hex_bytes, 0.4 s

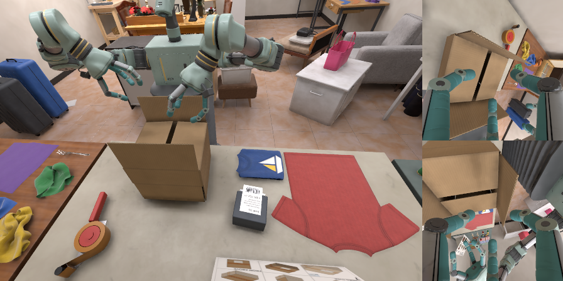R -300 313 590, 52 84 14, 51 -44 74, 69, tips 0 -43 147, 37 21 146, -37 21 146. L -115 338 465, -54 82 -20, -50 -50 -70, 69, tips 0 43 147, 37 -21 147, -37 -21 147. Base. Camera 1561, -5 71 70, 100 7 0

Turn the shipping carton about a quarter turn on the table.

8BF8FD88693893E57783C8008008008008008008008008008B28DE86B897911569834800800800800800800800800800800800800
